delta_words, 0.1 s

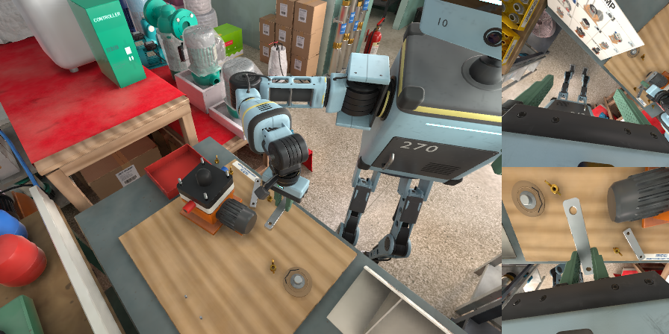R 70 624 421, 1 100 0, -83 0 56, 21. L 414 293 242, 0 100 0, -96 0 28, 110. Base. Camera 772, -3 74 67, 100 3 0

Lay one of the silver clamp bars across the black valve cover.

R left 43 up 24 away 17 tipaway 0 close 21 L right 0 B500500500
